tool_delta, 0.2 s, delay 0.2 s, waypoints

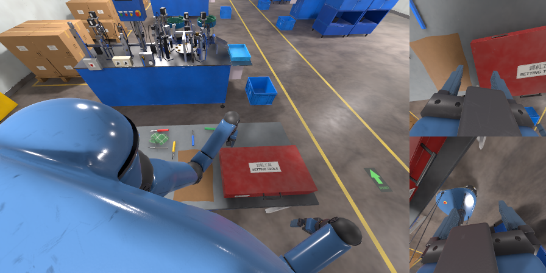R 464 773 4, 0 100 0, 85 0 -53, 94. L 133 720 453, 0 100 0, 95 0 -31, 66. Base. Head 32 55. Camera 1760, 0 82 57, 100 0 0

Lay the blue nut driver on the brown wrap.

R500500500 L508464496500500494498 B500501499
